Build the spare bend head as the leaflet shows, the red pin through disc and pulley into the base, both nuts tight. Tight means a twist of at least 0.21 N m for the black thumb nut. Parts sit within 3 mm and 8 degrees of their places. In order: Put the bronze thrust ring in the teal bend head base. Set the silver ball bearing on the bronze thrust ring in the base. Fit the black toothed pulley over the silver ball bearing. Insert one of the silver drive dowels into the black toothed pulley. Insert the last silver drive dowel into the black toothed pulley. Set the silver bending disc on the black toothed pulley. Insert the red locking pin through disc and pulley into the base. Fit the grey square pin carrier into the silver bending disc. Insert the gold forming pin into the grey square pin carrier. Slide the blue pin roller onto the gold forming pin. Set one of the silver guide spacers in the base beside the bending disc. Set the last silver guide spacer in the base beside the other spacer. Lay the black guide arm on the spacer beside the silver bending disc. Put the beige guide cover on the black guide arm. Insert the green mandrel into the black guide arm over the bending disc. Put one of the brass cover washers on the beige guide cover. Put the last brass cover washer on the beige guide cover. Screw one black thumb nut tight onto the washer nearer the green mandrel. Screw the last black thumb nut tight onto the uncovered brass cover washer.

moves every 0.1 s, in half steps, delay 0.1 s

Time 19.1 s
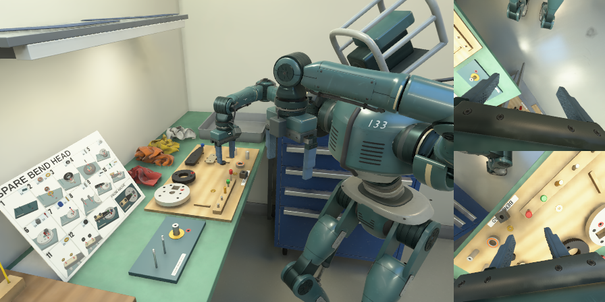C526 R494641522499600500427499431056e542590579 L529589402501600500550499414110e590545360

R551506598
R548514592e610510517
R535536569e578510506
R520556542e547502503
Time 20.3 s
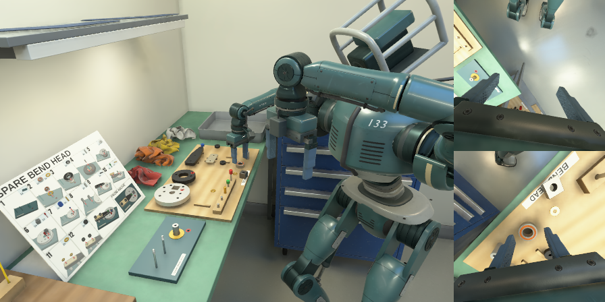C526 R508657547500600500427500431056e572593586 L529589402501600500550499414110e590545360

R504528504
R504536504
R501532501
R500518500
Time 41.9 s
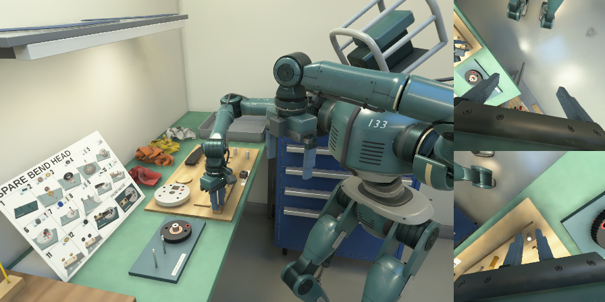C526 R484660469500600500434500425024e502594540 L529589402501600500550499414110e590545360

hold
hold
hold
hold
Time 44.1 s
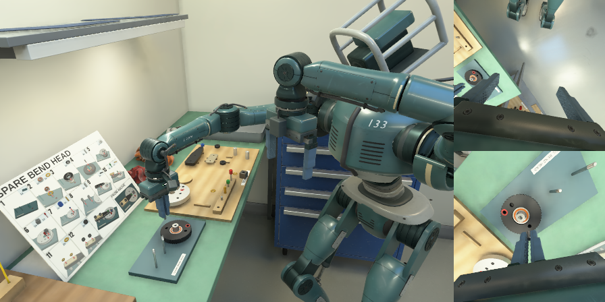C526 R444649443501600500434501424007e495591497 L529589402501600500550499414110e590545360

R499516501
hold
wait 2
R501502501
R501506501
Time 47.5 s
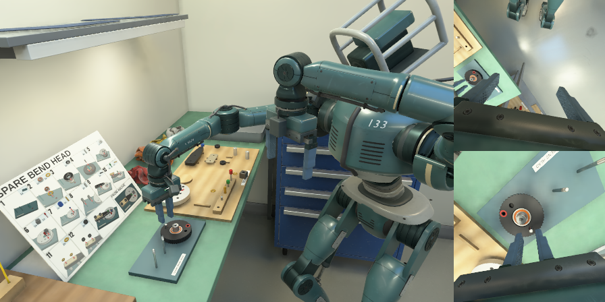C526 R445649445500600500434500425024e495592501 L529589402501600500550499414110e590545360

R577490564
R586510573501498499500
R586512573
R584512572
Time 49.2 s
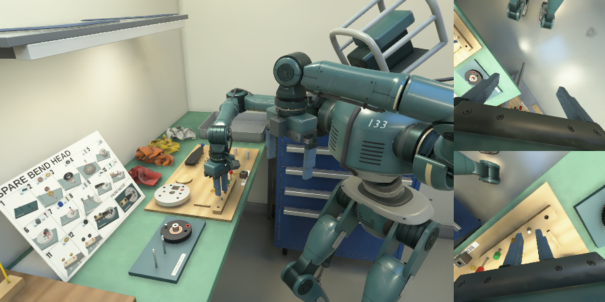C526 R487654479500600500434500424024e508592551 L529589402501600500550499414110e590545360

R500528500
R501518499
hold
R500500500
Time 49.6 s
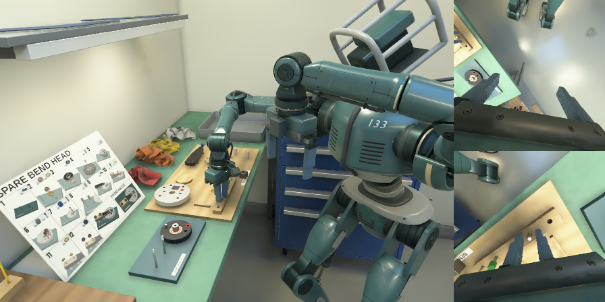C526 R487660479500600501434500424024e507594550 L529589402501600500550499414110e590545360

R500500500500500500476
hold
hold
hold
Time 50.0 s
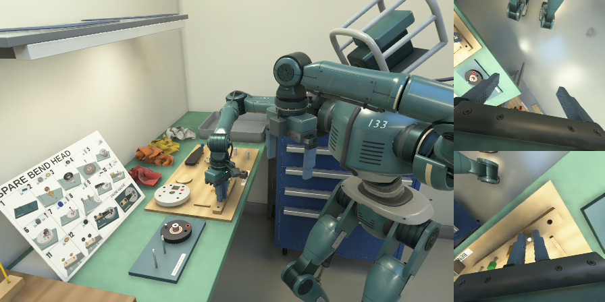C526 R487660479500600500434500424011e507594550 L529589402501600500550499414110e590545360

hold
hold
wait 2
R500466500e501486504
R496434496e499474501
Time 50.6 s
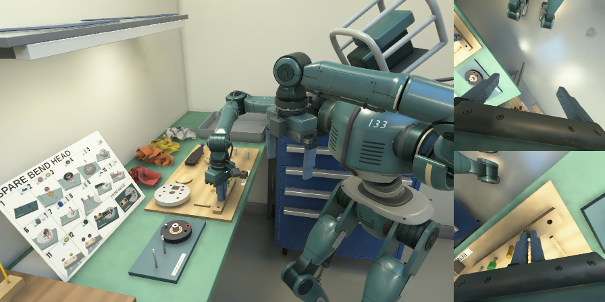C526 R487660479500600501434501424007e507594550 L529589402501600500550499414110e590545360

R481420474
R465428451
R450450426
R442474412
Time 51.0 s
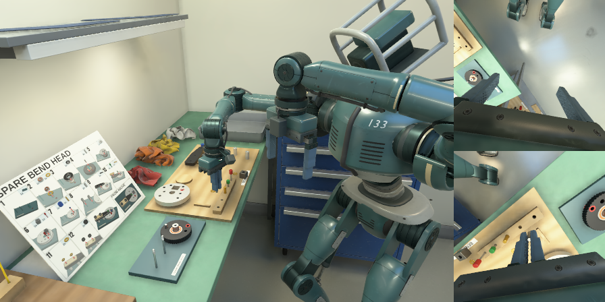C526 R482644472500600500434500424007e504589546 L529589402501600500550499414110e590545360

R436486406
R436488406
R436490406
R438496408
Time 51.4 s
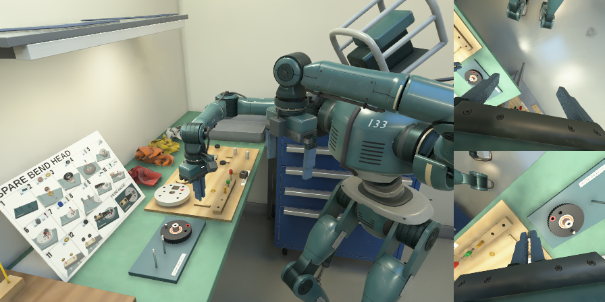C526 R469641454501600501434501425007e497588526 L529589402501600500550499414110e590545360

R447518424
R462542445
R478560471
R490562490
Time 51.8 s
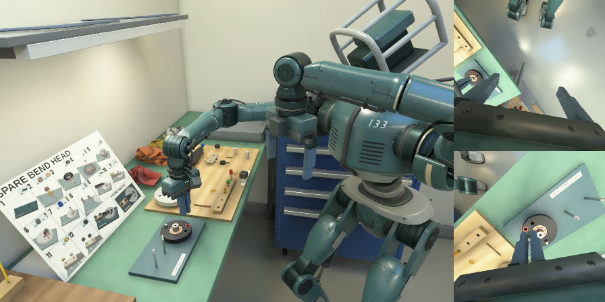C526 R459645439501600501434501424007e495590506 L529589402501600500550499414110e590545360

R497542500e501514501
Re501502504
R500502500499500501500
hold
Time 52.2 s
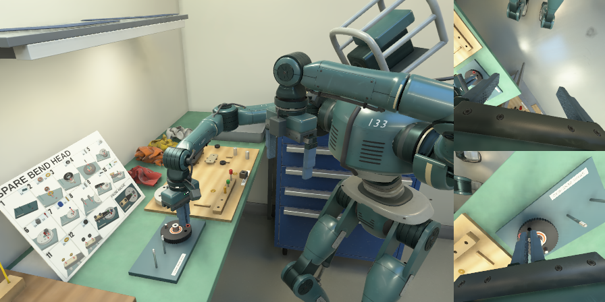C526 R459652439500600500434500424007e495593504 L529589402501600500550499414110e590545360

hold
hold
R500502500
R500506500
R500510500
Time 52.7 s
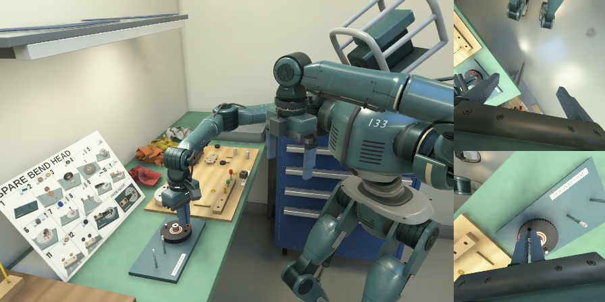C526 R459653439500600500434500424007e495593505 L529589402501600500550499414110e590545360

R501510499
R501510499
R501510499
R500510500
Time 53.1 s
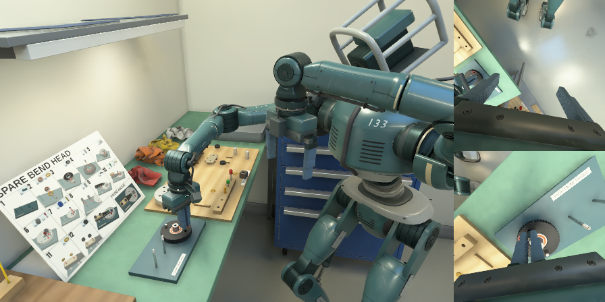C526 R459655439500600500434500424007e495594504 L529589402501600500550499414110e590545360

R500508500
R500506500
R500506500
R500506500
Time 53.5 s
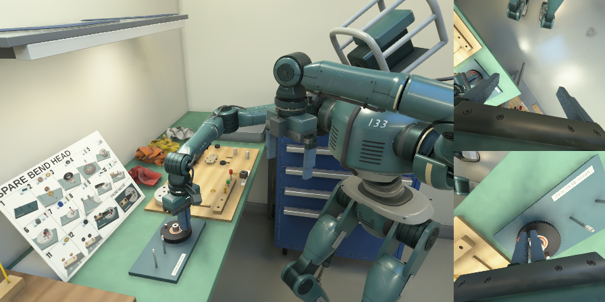C526 R459656439500600500434500424007e495595504 L529589402501600500550499414110e590545360

R500508500
R500510500
R500510500
R500508500
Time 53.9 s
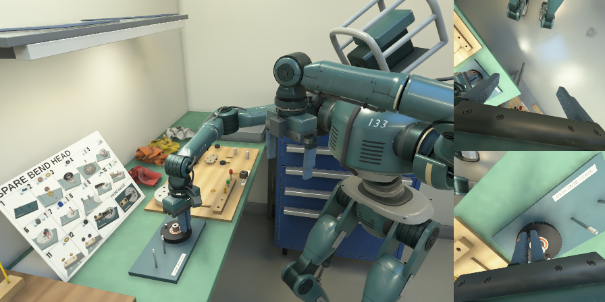C526 R459658439500600500434500424007e495595504 L529589402501600500550499414110e590545360

R500506500
R500504500
R500504500
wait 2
R500504500499500499510
hold
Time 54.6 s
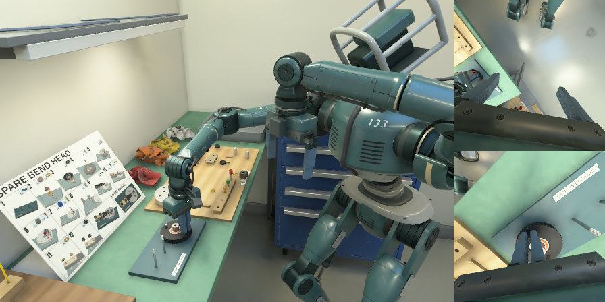C526 R459659439500600500434500424007e495596504 L529589402501600500550499414110e590545360

R500504500500500500500
hold
hold
hold
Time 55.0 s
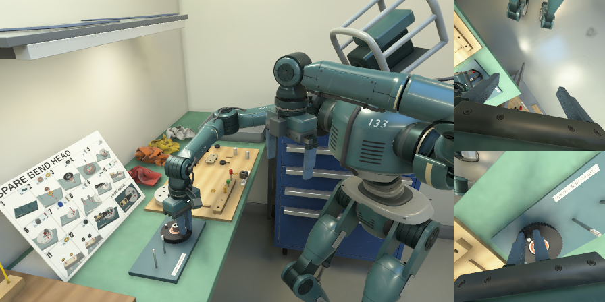C526 R459659439500600500435500424016e495596504 L529589402501600500550499414110e590545360

R501470501
R500438503500500500540
R493412513500498500540
R486416529500494500540
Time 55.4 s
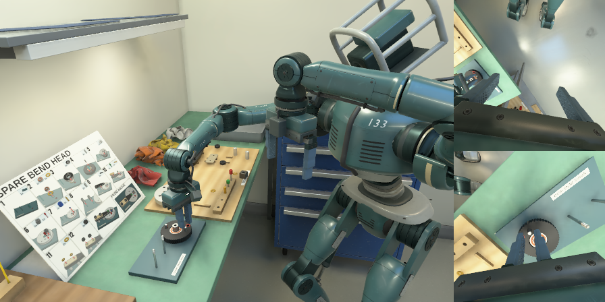C526 R459651439500600500435500424024e495593505 L529589402501600500550499414110e590545360

R476446559500486500540
R468484583500478500540
R462510597501474499540
R459518596500474500540
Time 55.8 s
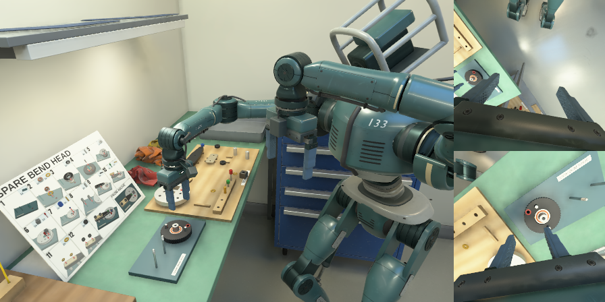C526 R454642453500600500444500417060e495589514 L529589402501600500550499414110e590545360

R460520598500474500534
R460520598500474500500
R460520598501474501500
R462522594501476501500
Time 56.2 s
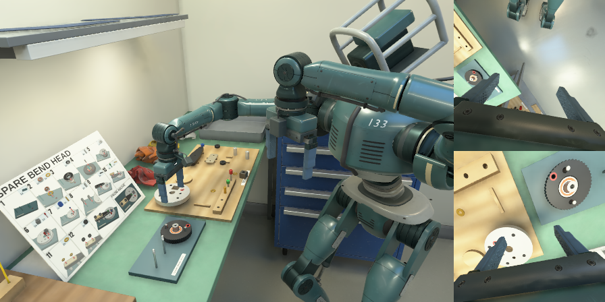C526 R446646473500600500461500408096e497590526 L529589402501600500550499414110e590545360

R471532571500482500500
R482540545500490500500
R491530520
R497512506501498501500
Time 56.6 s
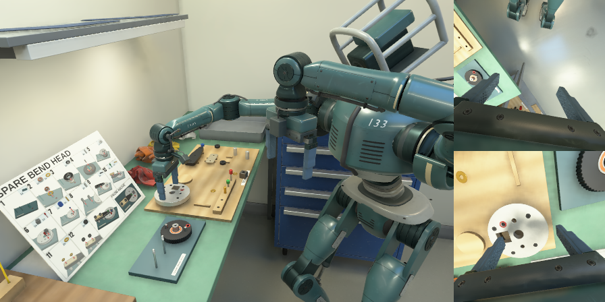C526 R441653486500600500471500404098e499593533 L529589402501600500550499414110e590545360

hold
hold
R500498500
hold
hold
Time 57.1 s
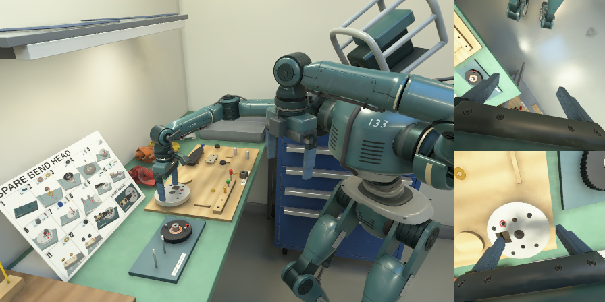C526 R441654487500600500472500404098e499593533 L529589402501600500550499414110e590545360

hold
R500516500
R500532500501500499500
R500538500
R500532500
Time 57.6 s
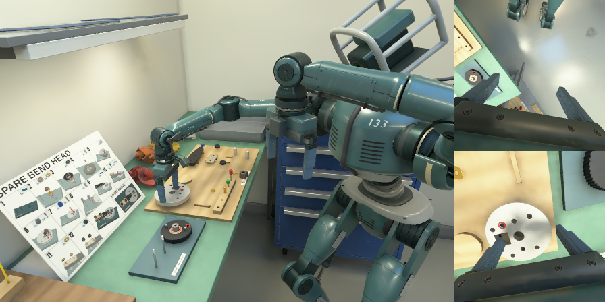C526 R441657487500600500472500404098e499595533 L529589402501600500550499414110e590545360

R500520500
hold
hold
R500500500500500500460
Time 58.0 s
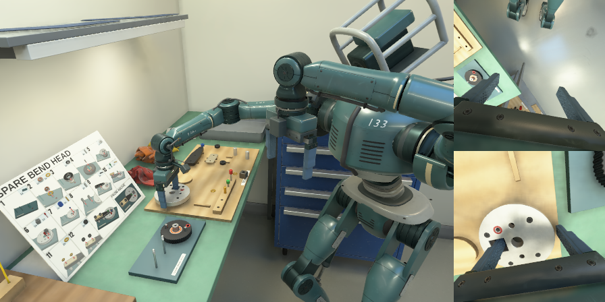C526 R441661487500600501472501404098e499596532 L529589402501600500550499414110e590545360

R500500500500500500460
R500500500500500500460
R500500500500500500460
R500500500500500500490
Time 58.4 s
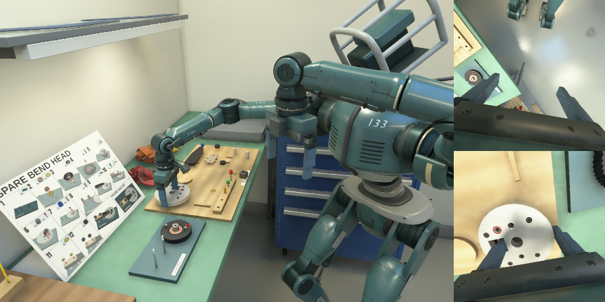C526 R441661487500600501472501404085e499596532 L529589402501600500550499414110e590545360

R500500500500500500490
R500500500500500500490
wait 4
R502472490e499482499
R505448476
R509434448
R515442423
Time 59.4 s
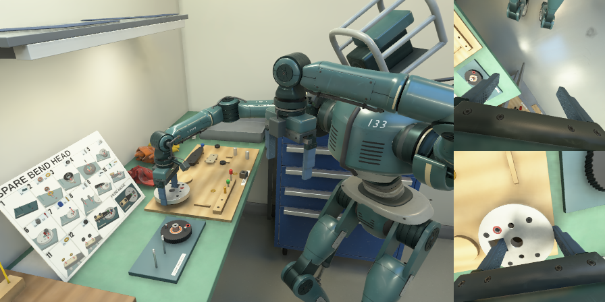C526 R441657485500600500472501404085e498594532 L529589402501600500550499414110e590545360

R518450409
R518454406
R518456406
R518456403
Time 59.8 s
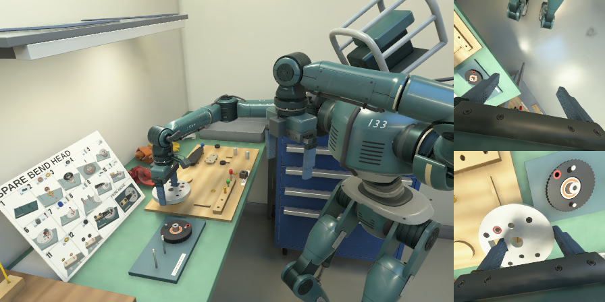C526 R444647467500600501472501404085e496590521 L529589402501600500550499414110e590545360

R520458404
R520460407500498503500
R517474413
R515496423
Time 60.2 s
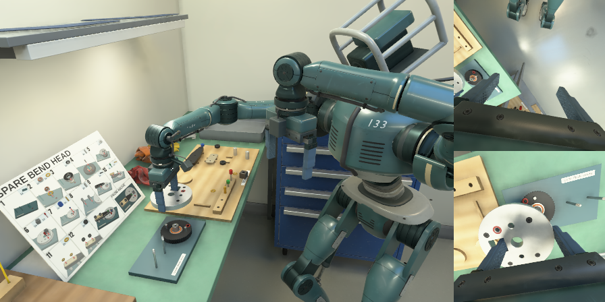C526 R448638447500600500472500404085e495587505 L529589402501600500550499414110e590545360

R510528449
R505554476
R501564499
R501556501
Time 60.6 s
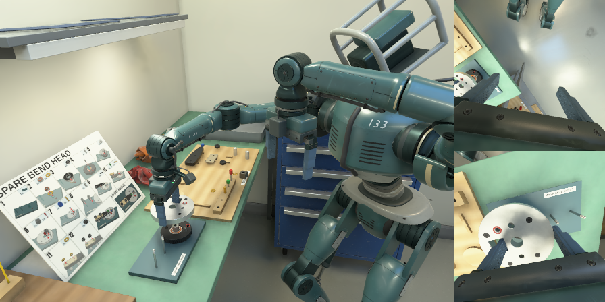C526 R450643436499600500473500404085e496589495 L529589402501600500550499414110e590545360

R501532501
hold
hold
hold
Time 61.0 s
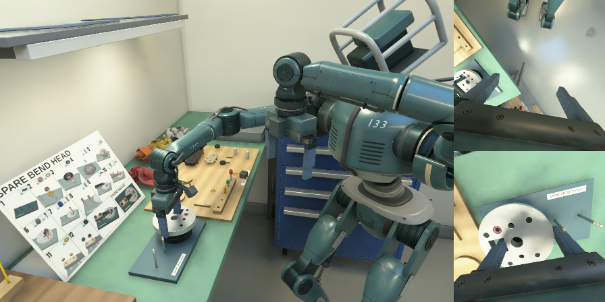C526 R450651436499600500473500404085e496593495 L529589402501600500550499414110e590545360

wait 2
R500500500
R500506500
R501510501
R501508501501500499500
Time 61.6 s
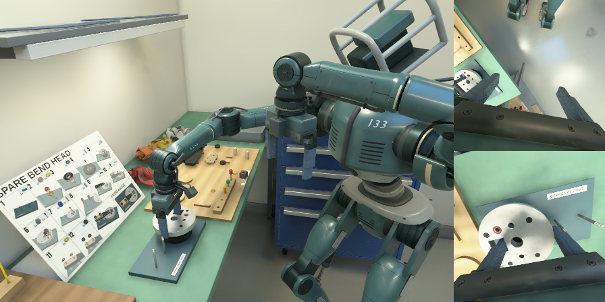C526 R449653436499600500473500404085e496593495 L529589402501600500550499414110e590545360

R501506501
R503506500
R501506501
R501502501
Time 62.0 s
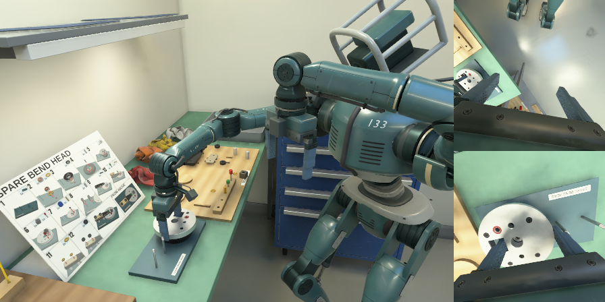C526 R450655436500600501473500404085e496594495 L529589402501600500550499414110e590545360

R500500500
R500502500
R500504500
R500504500
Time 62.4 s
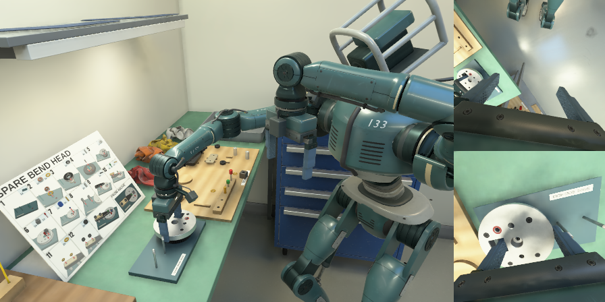C526 R450656436500600501472501404085e496595495 L529589402501600500550499414110e590545360

R501504499
R501506499
R500506500
R501506501
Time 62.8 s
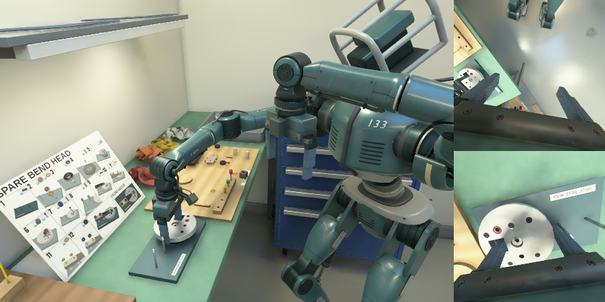C526 R450658436500600501473500404085e496596494 L529589402501600500550499414110e590545360

R501504501
R501502501
R500500500
hold
hold
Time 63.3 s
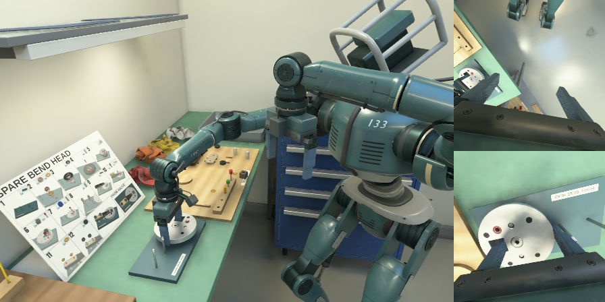C526 R450659436500600501472501404085e496597494 L529589402501600500550499414110e590545360

R500504500499500501510
R500504500499500501504
hold
hold
hold
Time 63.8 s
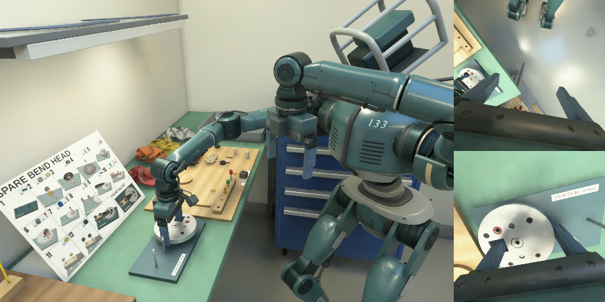C526 R450659436499600500473500404089e496597495 L529589402501600500550499414110e590545360

hold
R500470500
R500438500
R499410501
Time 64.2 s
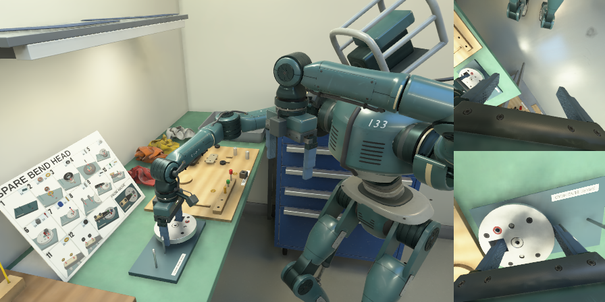C526 R450658436500600500473500404089e496596495 L529589402501600500550499414110e590545360

R501402504500502500460
R513406523501504499460
R528424547501506499460
R542460573500508500460e496476600
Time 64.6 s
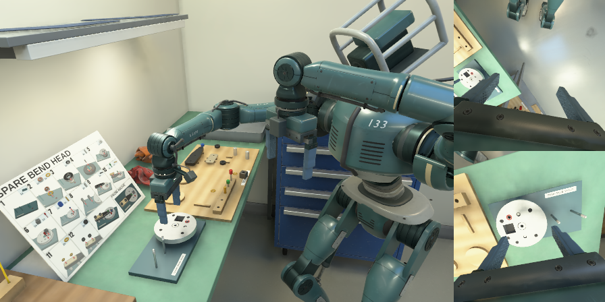C526 R451638437500600500471500404078e495587498 L529589402501600500550499414110e590545360

R551490586500512500461
R557508592500512497500
R557510595500512497500
R557512595501512499500
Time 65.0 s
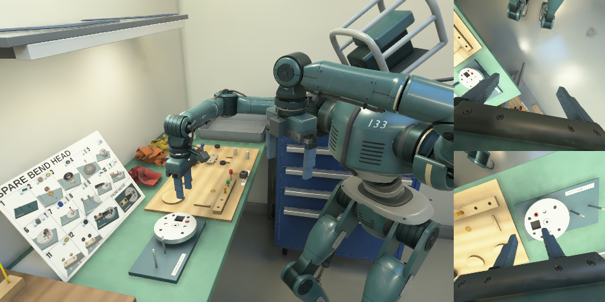C526 R461633454499600500465500407042e496584520 L529589402501600500550499414110e590545360

R557512595501512499500
R557512592500512497500
R557512592500514497500
R555512594501514499500
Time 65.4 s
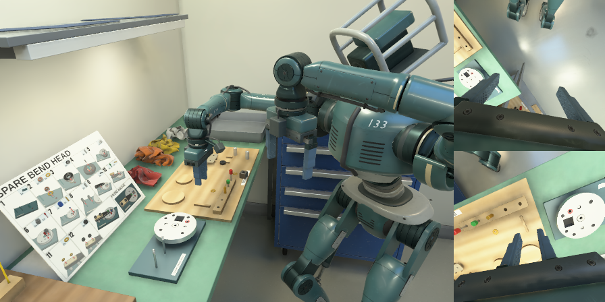C526 R473635473499600500457500410030e502586542 L529589402501600500550499414110e590545360

R555512594501512499500
R557512595500512497500
R558510594500512497500
R557510592500512500500
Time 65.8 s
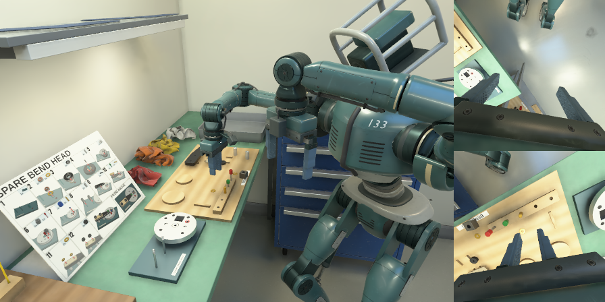C526 R484638492500600500449500414030e515588560 L529589402501600500550499414110e590545360

R553512588500512500500
R539526568501508499500
R526536542501506499500
R512528519
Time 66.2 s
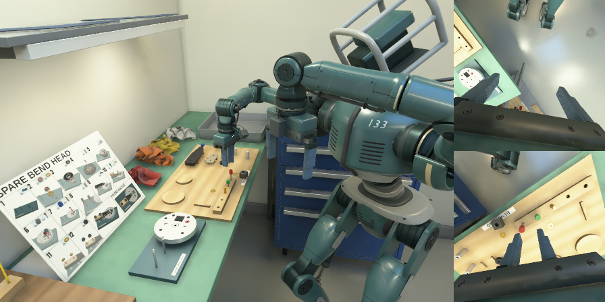C526 R495641509499600500442499418030e532590574 L529589402501600500550499414110e590545360

hold
hold
hold
hold
R501510501
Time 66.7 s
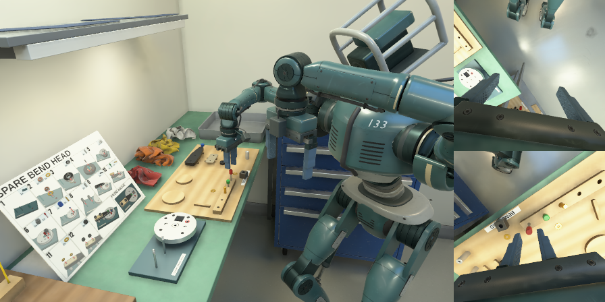C526 R497644512500600500441500419030e535590576 L529589402501600500550499414110e590545360

R500522503499500499500
R500528503
R500524500
R501522499
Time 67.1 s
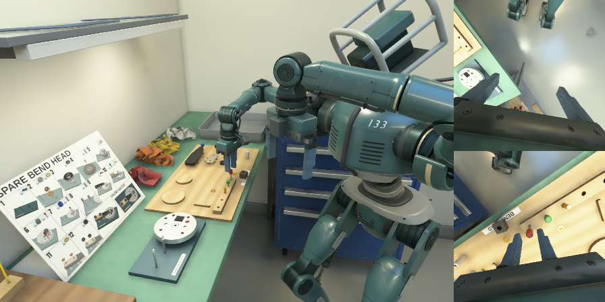C526 R497649512500600500441500419030e535590576 L529589402501600500550499414110e590545360

R501520499
R500514500
hold
hold
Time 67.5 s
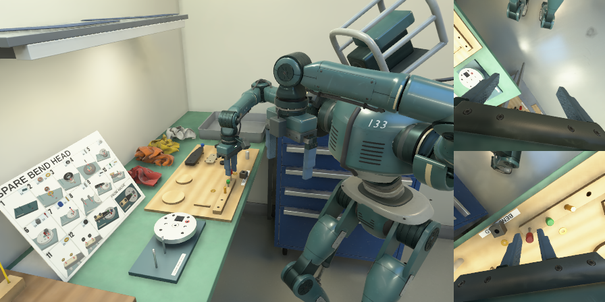C526 R497652512500600500441500419030e535590576 L529589402501600500550499414110e590545360

R500500500500500500470
hold
hold
hold
hold
